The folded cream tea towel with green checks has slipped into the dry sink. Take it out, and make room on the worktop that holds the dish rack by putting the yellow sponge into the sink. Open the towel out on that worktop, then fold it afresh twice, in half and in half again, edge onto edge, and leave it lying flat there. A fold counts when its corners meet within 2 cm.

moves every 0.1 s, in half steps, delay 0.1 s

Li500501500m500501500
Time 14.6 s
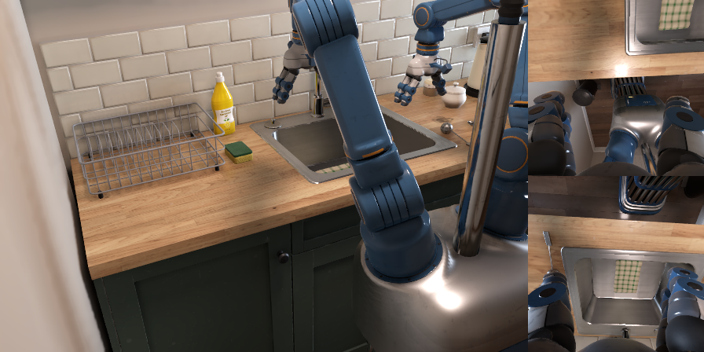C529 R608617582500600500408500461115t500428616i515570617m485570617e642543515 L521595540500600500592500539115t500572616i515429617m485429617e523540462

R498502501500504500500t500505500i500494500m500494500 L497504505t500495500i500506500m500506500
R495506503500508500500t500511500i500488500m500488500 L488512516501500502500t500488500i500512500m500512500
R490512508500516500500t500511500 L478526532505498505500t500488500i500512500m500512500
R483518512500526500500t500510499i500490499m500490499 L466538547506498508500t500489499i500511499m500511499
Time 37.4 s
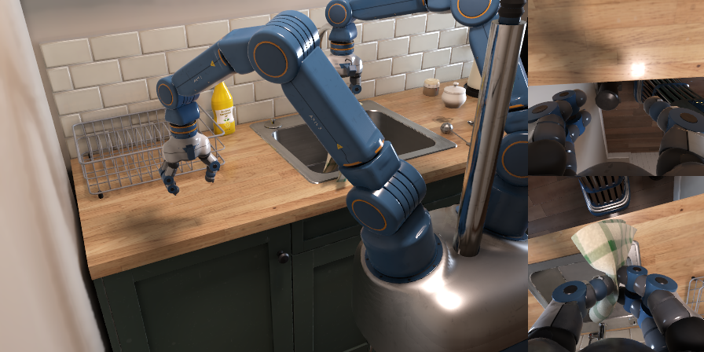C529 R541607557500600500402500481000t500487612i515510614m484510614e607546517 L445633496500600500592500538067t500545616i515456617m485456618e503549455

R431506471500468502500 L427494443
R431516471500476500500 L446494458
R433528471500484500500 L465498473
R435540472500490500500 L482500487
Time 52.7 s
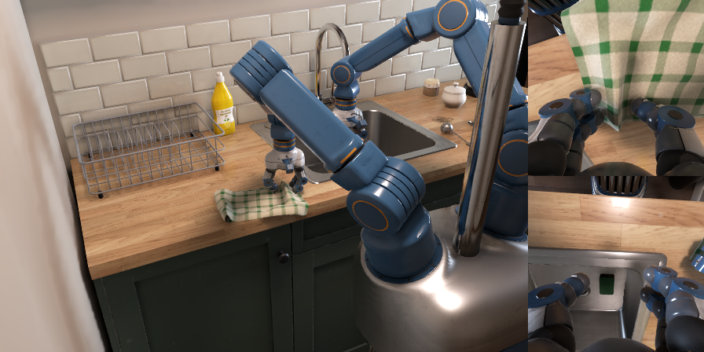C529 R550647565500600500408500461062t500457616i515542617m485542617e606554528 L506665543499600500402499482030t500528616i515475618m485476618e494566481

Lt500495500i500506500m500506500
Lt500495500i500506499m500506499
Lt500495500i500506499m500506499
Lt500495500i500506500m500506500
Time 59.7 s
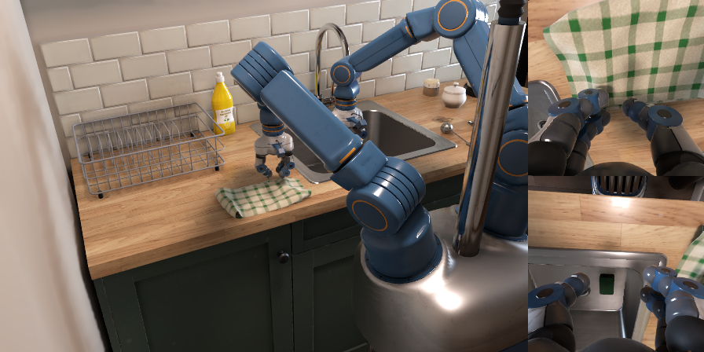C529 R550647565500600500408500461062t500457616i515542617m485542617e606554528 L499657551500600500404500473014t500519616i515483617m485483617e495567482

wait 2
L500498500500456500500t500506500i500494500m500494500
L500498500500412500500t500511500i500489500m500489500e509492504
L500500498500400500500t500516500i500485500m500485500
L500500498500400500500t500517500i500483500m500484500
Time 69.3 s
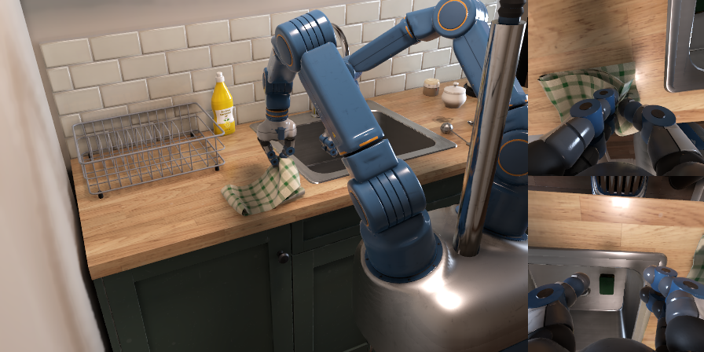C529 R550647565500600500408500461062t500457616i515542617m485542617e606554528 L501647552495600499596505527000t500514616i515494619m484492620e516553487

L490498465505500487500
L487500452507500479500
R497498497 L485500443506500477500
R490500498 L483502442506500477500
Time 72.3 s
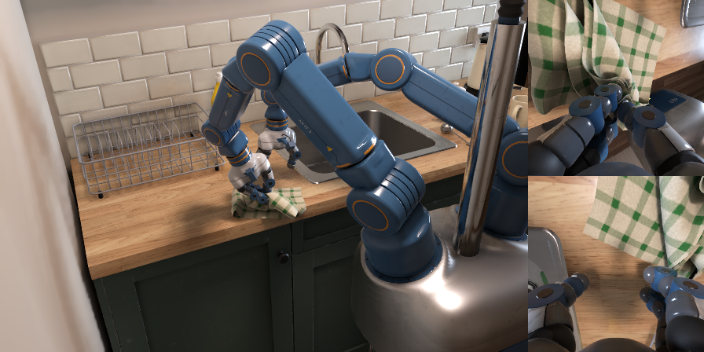C529 R502656555497600499407497463062t500457616i515542617m485542617e571580525 L490654517540591512587458525000t500506615i521498616m480495618e499553462

R513512464500524500500 L466478488
R516514459500530500500 L467480490
R518516459500530500500 L475484492
R515518463500528500500 L487490495
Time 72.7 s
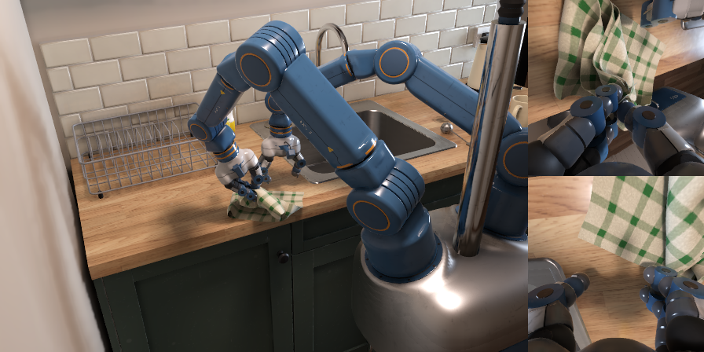C529 R504658548497600500402497479062t500457616i515542617m485542617e573575522 L483650515540591512587458525000t500506615i521498616m480495618e499553461

R511520474500518500500 L495496497
R505520487498508500500
R501518496 L500500500
R500514498
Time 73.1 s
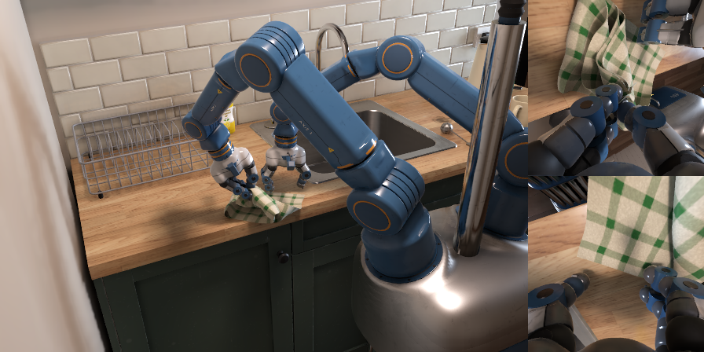C529 R506663543497600500400497493062t500457616i515542617m485542617e572573520 L481649514540591512587458525000t500506615i521498616m480495618e499553460

R500508498
hold
hold
hold
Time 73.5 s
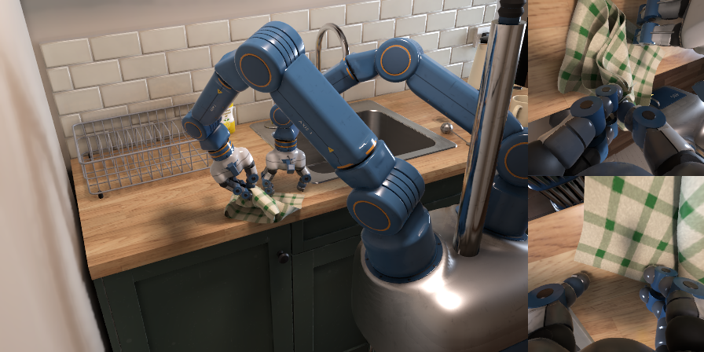C529 R506665542497600499400497493062t500457616i515542617m485542617e572574520 L481649514540591512587458525000t500506615i521498616m480495618e499553460

L498498501
R500502500t500500499 L487490503500500502500
L472482504499500506500
L457472508498500510500
R500502500 L446464511495500513500e495504503
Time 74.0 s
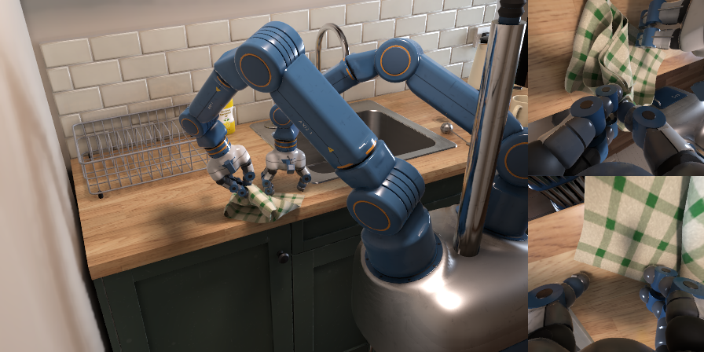C529 R506665542497600499400497493063t500457615i515542617m485542617e572574520 L476646515538592511589461525000t500506615i521498616m480495618e499553461

L440462510494500515500
L438464510497500514500
L439472512497500514500
Rt500500501 L442484511497500514500
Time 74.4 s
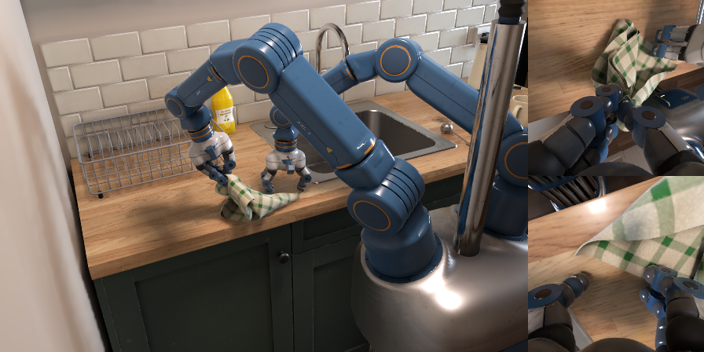C529 R506665542497600499400497493063t500457615i515542617m485542617e572574520 L465639517529595508592470526000t500506615i521498616m480495618e498554462

L444498509497500514500
L445508507497500514500
L445512507497500514500
L447514506497500514500
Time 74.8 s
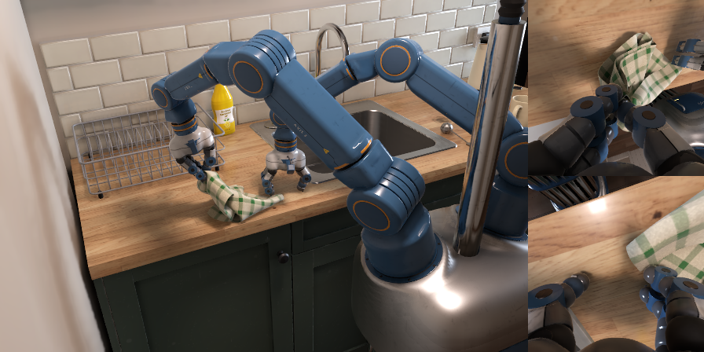C529 R506665542497600499400497493062t500457616i515542617m485542617e572574520 L450638519518598505595481527000t500506615i521498616m480495618e494559468

L452516505497500512500
L454518503497500512500
L456520502498500510500
L461522499498500508500
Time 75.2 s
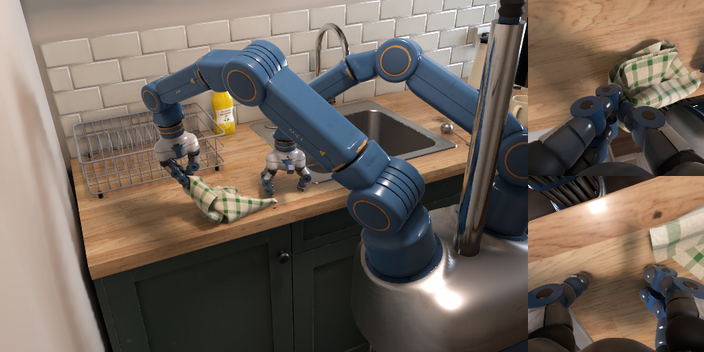C529 R506665542497600499400497493062t500457616i515542617m485542617e572574520 L439642520509600503596490527000t500506615i521499616m480495618e490565472

L466524498498500508500
L466524498498500508500
L466522498498500508500
L467522498498500508500
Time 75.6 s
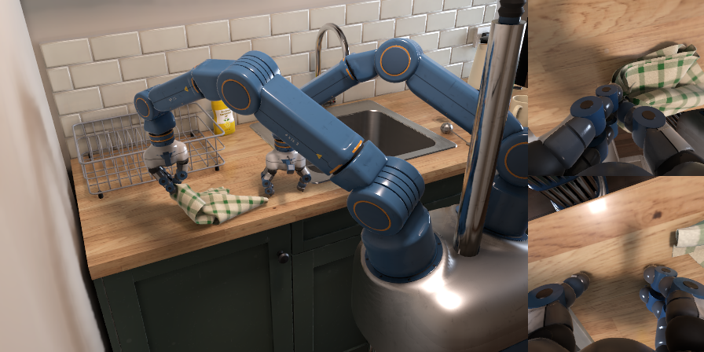C529 R506665542497600499400497493062t500457616i515542617m485542617e572574520 L431647520504600501596496527000t500506615i521499616m480495618e487570475

L476516498499500506500
L486510499499500504500
hold
hold
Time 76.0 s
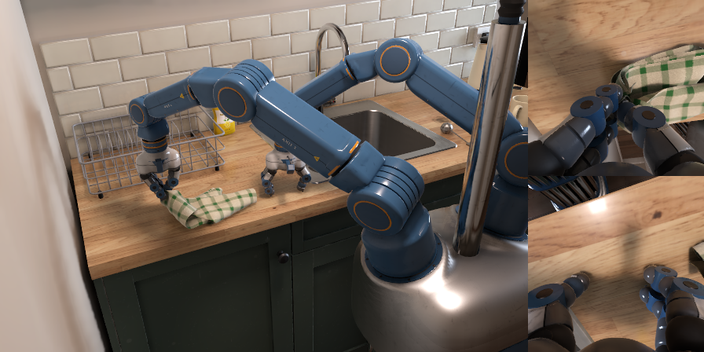C529 R506665542497600499400497493062t500457616i515542617m485542617e572574520 L427651520500600500596500527000t500506615i521499616m480495618e486573476

hold
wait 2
R496492499500506500500
R491480496500512498500
R482468491500518498500 L500500500
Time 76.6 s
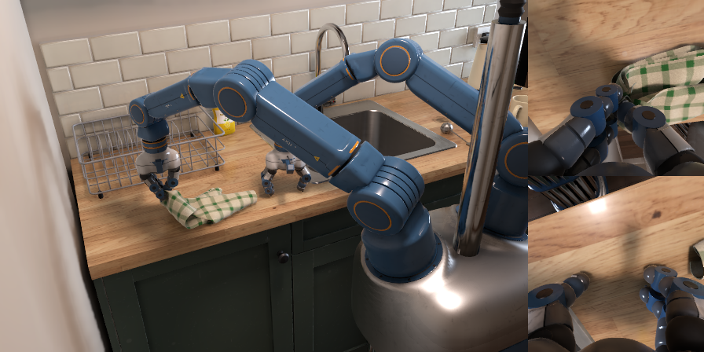C529 R506664542498600499400498497063t500457616i515542617m485542617e571574519 L427651520500600500596500527000t500506615i521499616m480495618e486573476

R478462490501522496500
R478470490500528498500
R476484488500532500500
R476494490500532500500
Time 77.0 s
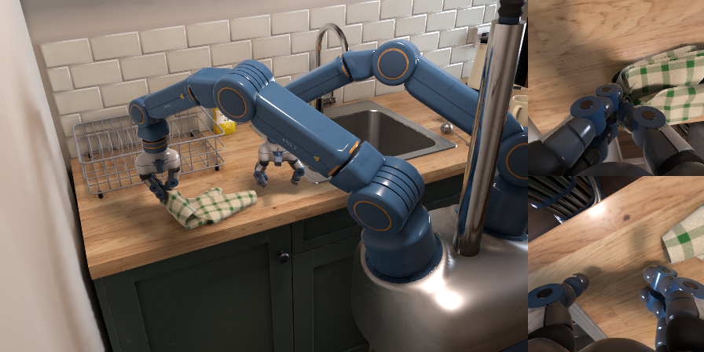C529 R501657540499600500401499516063t500457616i515542617m485542617e568575515 L427651520500600500596500527000t500506615i521499616m480495618e486573476

R474498489501534502500
R476500488501534502500
R476498488500534502500
R474500488500534502500
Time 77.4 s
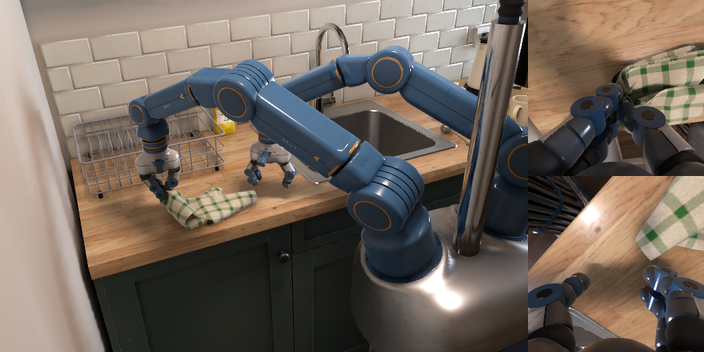C529 R496657538499600501407498538063t500457616i515542617m485542617e565577512 L427651520500600500596500527000t500506615i521499616m480495618e486573476

R474500489501534502500
R476500490501534502500
R476498488500534502500
R476500488500534502500
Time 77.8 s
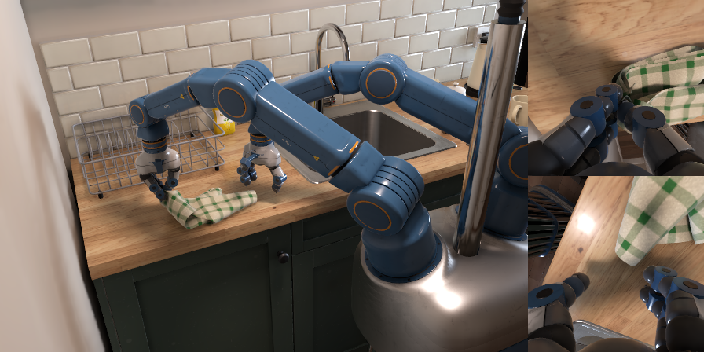C529 R489657535497600501423497564063t500457616i515542617m485542617e560583508 L427651520500600500596500527000t500506615i521499616m480495618e486573476

R476500488500534502500
R476500488500534502500
R476500488500534502500
R476500490500534502500
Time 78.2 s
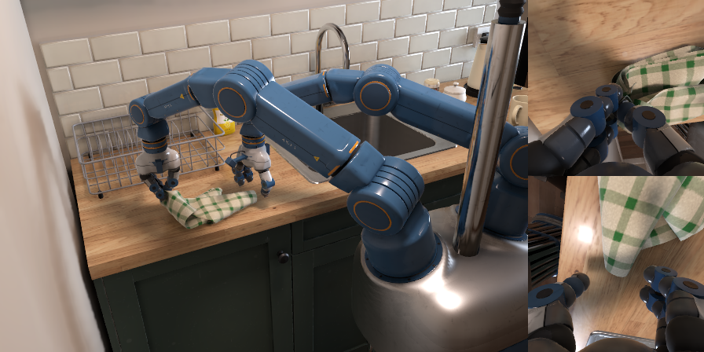C529 R484657533496600502443497582063t500457616i515542617m485542617e557589506 L427651520500600500596500527000t500506615i521499616m480495618e486573476

R478502490500532502500
R485512492500522502500
R493520496500510502500
R496524499
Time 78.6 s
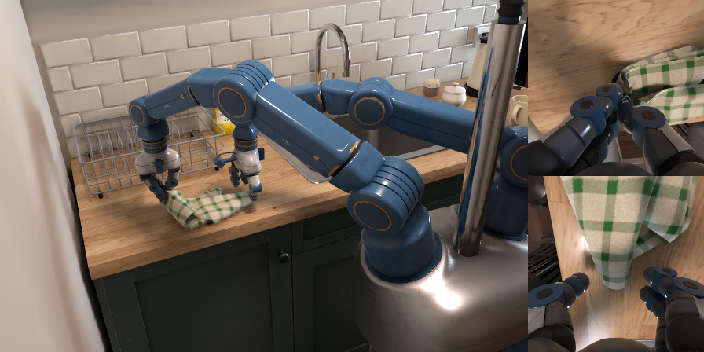C529 R480659531496600502461496592063t500457616i515542617m485542617e555595505 L427651520500600500596500527000t500506615i521499616m480495618e486573476

R498528500
R500524500
R500516498
R500508498
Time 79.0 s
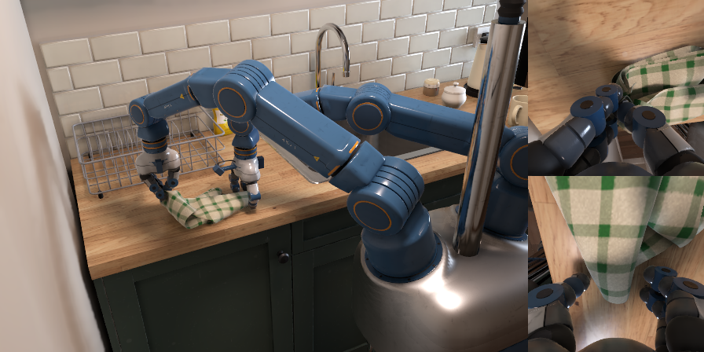C529 R479664531495600502461496592063t500457616i515542617m485542617e554597505 L427651520500600500596500527000t500506615i521499616m480495618e486573476

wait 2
Rt500503500i500497500m500497500
Rt500505500i500495500m500495500
R500498500
Rt500505500i500495500m500495500
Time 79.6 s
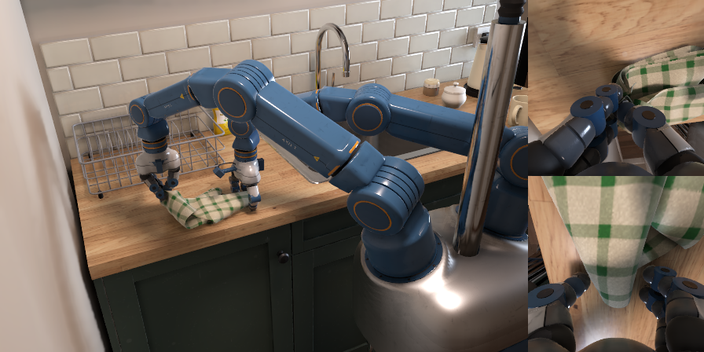C529 R479665531495600502461496592060t500458616i515540617m485540617e554597505 L427651520500600500596500527000t500506615i521499616m480495618e486573476

Rt500505500i500495500m500495500
Rt500505500i500495500m500495500
Rt500506500i500495500m500495500
Rt500506500i500495500m500495500
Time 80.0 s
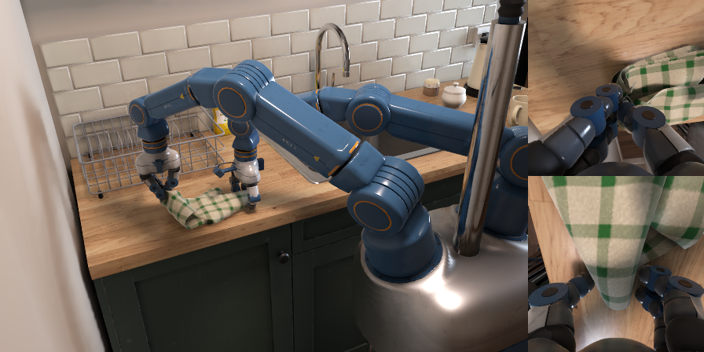C529 R479665531495600502461496592048t500464616i515534617m485535617e554597505 L427651520500600500596500527000t500506615i521499616m480495618e486573476

Rt500506500i500495500m500495500
Rt500506500i500495500m500495500
Rt500506500i500495500m500495500
Rt500506500i500495500m500495500
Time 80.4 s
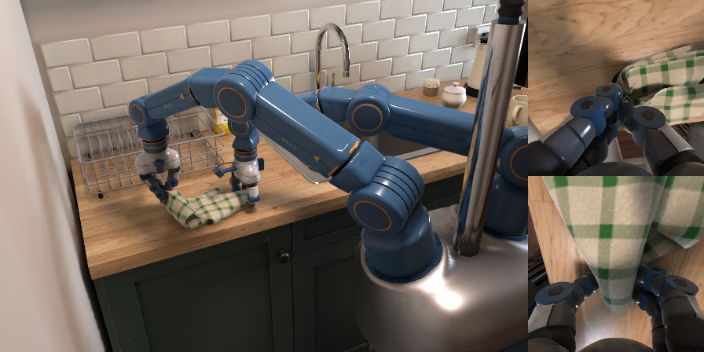C529 R479665531495600502461496592038t500470616i515530617m485530617e554597505 L427651520500600500596500527000t500506615i521499616m480495618e486573476

Rt500506500i500495500m500495500
Rt500506500i500495500m500495500
Rt500506500i500495500m500495500
Rt500506500i500495500m500495500
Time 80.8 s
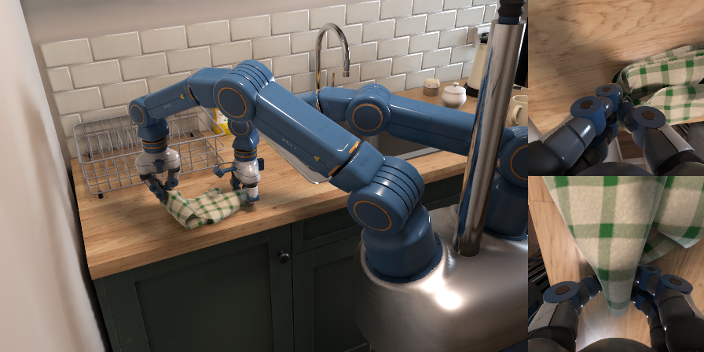C529 R479665531495600502461496592025t500477616i515524617m485525617e554597505 L427651520500600500596500527000t500506615i521499616m480495618e486573476

Rt500506500i500495500m500495500
Rt500506500i500495500m500495500
Rt500506500i500494500m500495500
Rt500506500i500494500m500495500
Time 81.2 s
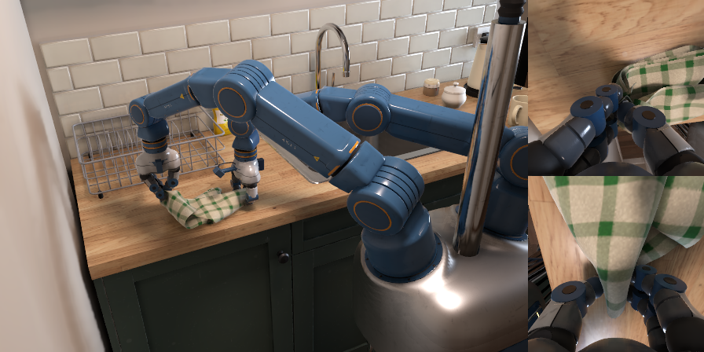C529 R479665531495600502461496592014t500483617i515519618m485520618e554597505 L427651520500600500596500527000t500506615i521499616m480495618e486573476

Rt500506500i500494500m500494500
Rt500506499i500493502m500494500
Rt500507499i500493501m500493502
Rt500507499i500492500m500493501
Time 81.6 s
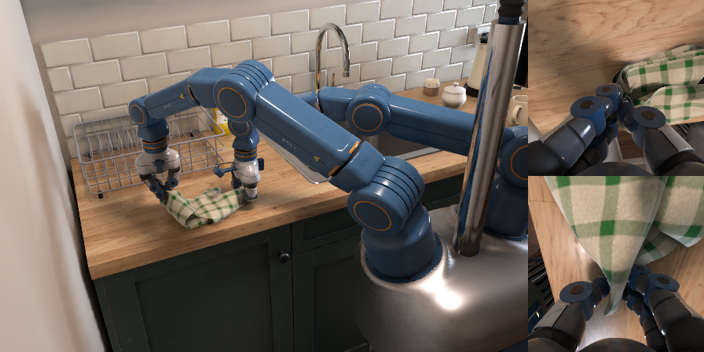C529 R479665531495600502461496592002t500489616i515514620m485514618e554597505 L427651520500600500596500527000t500506615i521499616m480495618e486573476

Rm500493501
Rm500493499
Rt500502499i500495498
Ri500495498
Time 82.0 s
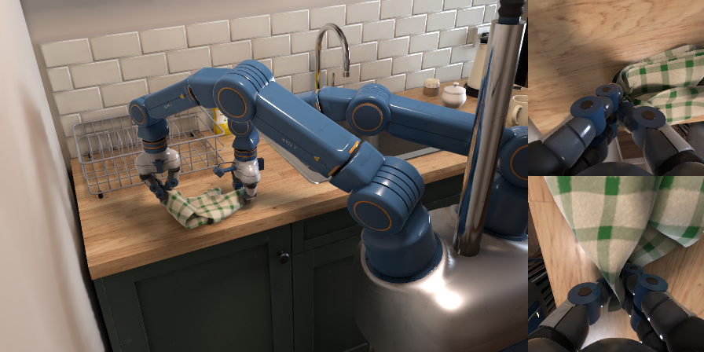C529 R479664531495600502461496592000t500492618i515511621m484511621e554597505 L427651520500600500596500527000t500506615i521499616m480495618e486573476

Rm500495498
Rm501500500
Rt500507496i500497499m500497499
Rt500513492i500492496m501492496
Rt500518487i500487492m500486492
Rt500518487i500485492m501485492
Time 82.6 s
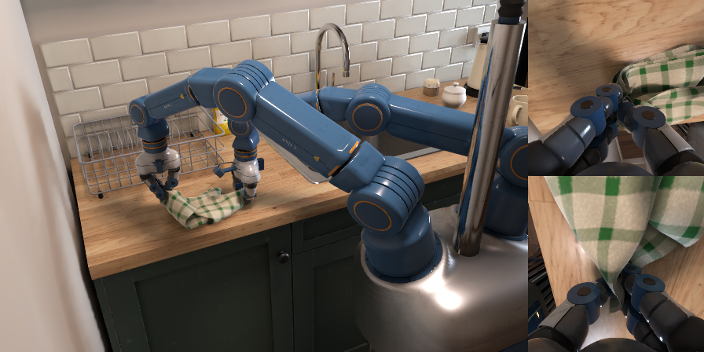C529 R479665531495600502461496592000t500492617i515510620m484509620e554597505 L427651520500600500596500527000t500506615i521499616m480495618e486573476

hold
hold
hold
hold
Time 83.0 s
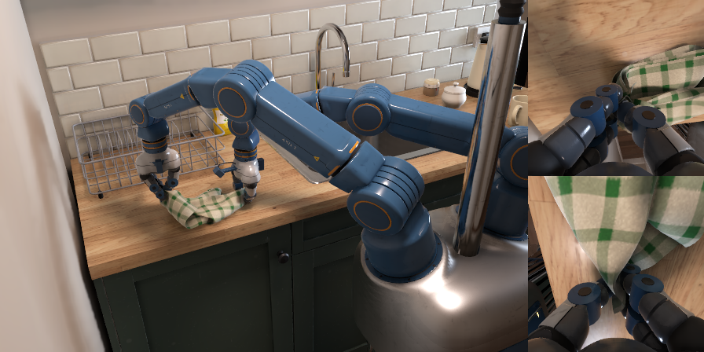C529 R479665531495600502461496592000t500493617i516509620m484508620e554597505 L427651520500600500596500527000t500506615i521499616m480495618e486573476

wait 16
R500490500
R502480500
R500468498
R500460498
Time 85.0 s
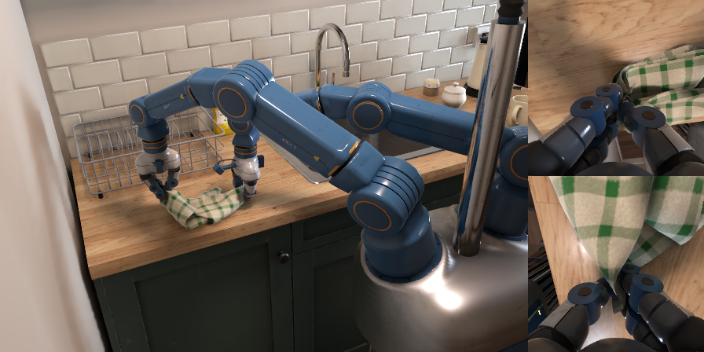C529 R479661531495600502461496592000t500493617i516509620m484508620e554595505 L427651520500600500596500527000t500506615i521499616m480495618e486573476

R500462500502502500500
R500474500
R500488498500500500500
R500496500
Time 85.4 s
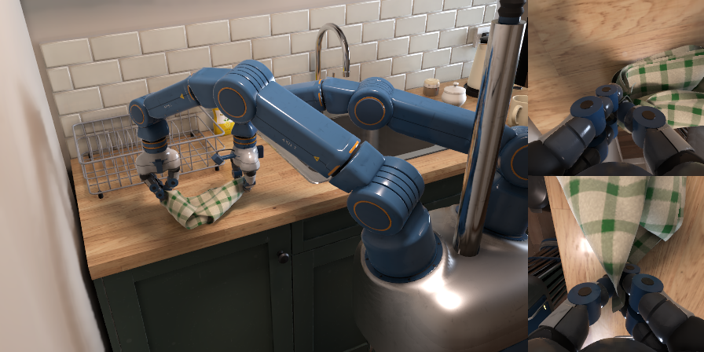C529 R479655531495600503462496592000t500493617i516509620m484508620e555593504 L427651520500600500596500527000t500506615i521499616m480495618e486573476

hold
hold
hold
hold
hold
Ri499487492
Ri499487492
hold
Rt500518487
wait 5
Lt500490493i494506496m505510494
Lt500508501i494487504m505491502
